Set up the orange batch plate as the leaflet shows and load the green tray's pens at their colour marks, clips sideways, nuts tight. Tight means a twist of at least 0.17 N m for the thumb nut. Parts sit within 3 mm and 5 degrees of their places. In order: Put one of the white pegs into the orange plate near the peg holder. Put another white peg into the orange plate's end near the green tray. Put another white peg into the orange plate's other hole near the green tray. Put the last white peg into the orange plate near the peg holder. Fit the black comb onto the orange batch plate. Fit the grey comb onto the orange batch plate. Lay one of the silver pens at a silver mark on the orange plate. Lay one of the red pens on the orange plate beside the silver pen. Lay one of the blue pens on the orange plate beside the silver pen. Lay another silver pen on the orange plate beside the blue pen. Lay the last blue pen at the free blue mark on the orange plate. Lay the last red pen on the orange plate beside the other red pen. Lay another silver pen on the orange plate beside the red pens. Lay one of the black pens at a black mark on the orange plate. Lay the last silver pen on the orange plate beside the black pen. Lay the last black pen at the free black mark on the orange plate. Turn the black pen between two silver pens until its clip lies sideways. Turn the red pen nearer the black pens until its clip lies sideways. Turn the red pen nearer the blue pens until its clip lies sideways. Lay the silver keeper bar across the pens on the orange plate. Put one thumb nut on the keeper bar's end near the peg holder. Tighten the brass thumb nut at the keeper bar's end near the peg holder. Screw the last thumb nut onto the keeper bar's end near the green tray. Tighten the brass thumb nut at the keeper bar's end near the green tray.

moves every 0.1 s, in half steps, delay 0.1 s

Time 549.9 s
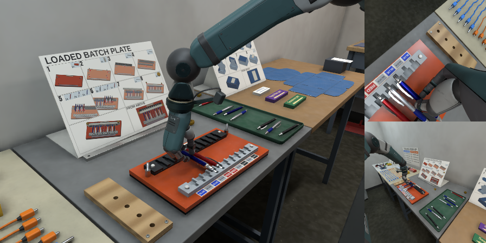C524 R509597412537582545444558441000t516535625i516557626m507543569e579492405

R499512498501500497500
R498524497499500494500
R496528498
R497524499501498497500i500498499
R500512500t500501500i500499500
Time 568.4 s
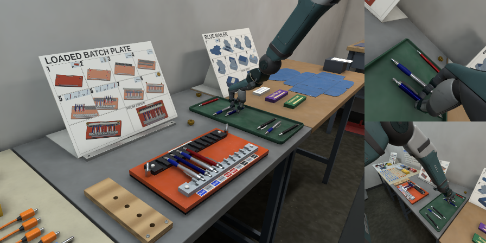C524 R559609522503600503433500574000t515535625i516556626m507544572e611484462

R500496500m500500497
R500492500
R500488500
R500484500
R500482500
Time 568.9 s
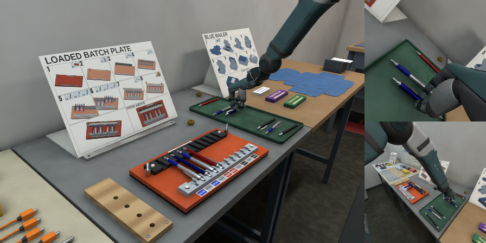C524 R559607522503600503433500574000t515535624i516556626m507544569e611482461

R500482500
R500488500
hold
hold
R499476498
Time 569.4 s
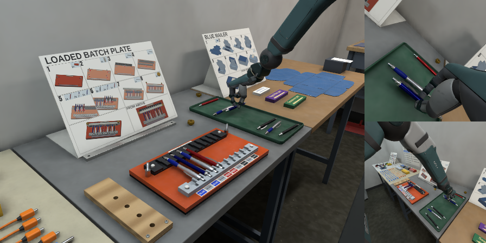C524 R559604522503600503433500574000t515535624i516556626m507544569e612481460

R496454493499498498500
R483452470499488494500
R464462445499478489500
R452476424497472486500
R449484414496468484500
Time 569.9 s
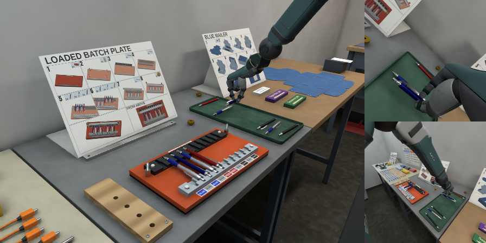C524 R554594514508600503425504566000t515535624i516556626m507544569e611473452

R450488409495466482500
R450490404496464481500
R447494403497462483500
R442496406497462483500
R436496412497462483500
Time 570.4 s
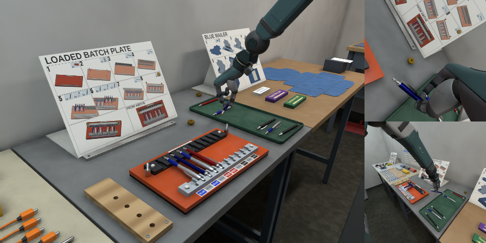C524 R541592489523597505410519538000t516535624i516556626m507544569e604470442

R433500414497462483500
R433502411497462483500
R434502409497462483500
R440500407498464485500
R445500407499464487500
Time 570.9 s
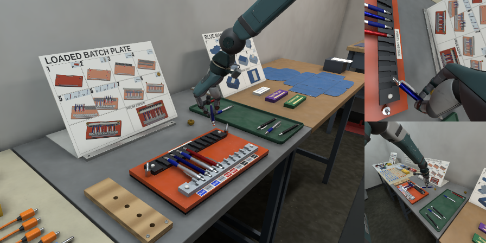C524 R525591467535593514406535503000t516535624i516556626m507544569e594476432

R447500403498462485500
R451500401498462485500
R457502400499462487500
R461502400499462487500
R465500398499462487500
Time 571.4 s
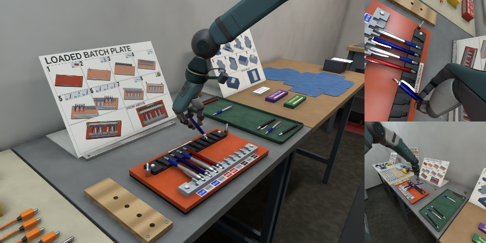C524 R512591441540587528417547471000t516535624i516556626m507544569e585483419

R467502397499462487500
R471502397501464486500
R475504399499466487500
R474512409500472491500
R474522423500480496500
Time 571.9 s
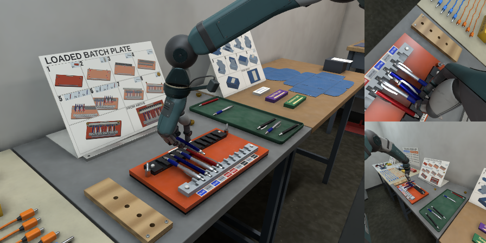C524 R503592412539582542439557445000t516535624i516556626m507544569e578495406

R476526442501486497500
R482522460500492500500
R490512478
hold
R500500500500500500500
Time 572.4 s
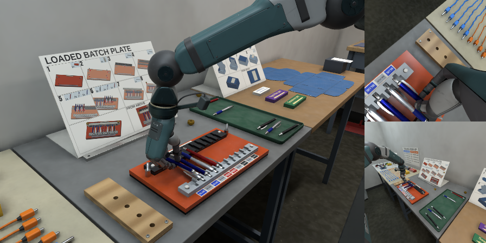C524 R499597403536582545444557441000t516535624i516556626m507544569e575503401

hold
hold
R503514501499504507500
R503526501500508512500
R502526499499508510500
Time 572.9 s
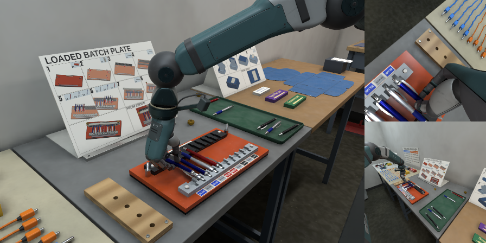C524 R499599403535583544441556442000t516535624i516556626m507544569e576501401

R500520500t500503500i500497499
R500512500499502503500t500501500i500499500
Rt500499500i500501500
Rt500497500i500503500
Rt500495500i499505500
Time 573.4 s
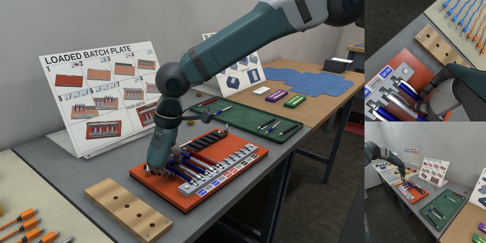C524 R499603402533584542437553443002t515533624i516557626m507544569e576501401

Rt500497500
Rt500500499i499504500
Ri500504500
Rt500501500i500504500
Ri500504500
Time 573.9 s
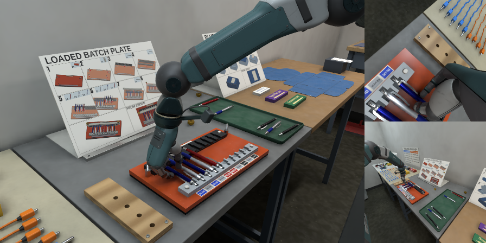C524 R499603402533584542437553443006t515531624i516560625m507544569e576501401

Ri499504501
Ri499504501
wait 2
R495474496i499504501
R490450499
R486446531500510504500i500502500m500500502
